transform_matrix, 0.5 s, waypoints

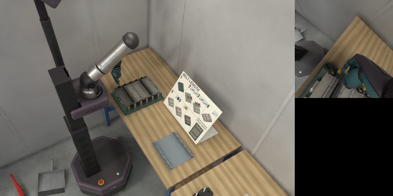R 306 177 94, 1 -53 -85, -1 85 -53, 9, tips 15 30 124, 16 63 125, 7 44 74, -10 40 66, -21 39 59. Base. Camera -173 -1131 1488, 32 57 -75, 87 -49 1
matrix: -1.000 -0.009 0.006 0.306 -0.011 0.847 -0.532 0.177 0.000 -0.532 -0.847 0.094; gripper: 0.009; thumb: 0.015 0.030 0.124; index: 0.016 0.063 0.125; middle: 0.007 0.044 0.074; ring: -0.010 0.040 0.066; little: -0.021 0.039 0.059
base: 0.000 0.000 0.000

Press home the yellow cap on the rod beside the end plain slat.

matrix: -1.000 -0.009 0.002 0.304 -0.008 0.848 -0.530 0.176 0.003 -0.530 -0.848 0.083; index: 0.015 0.063 0.126
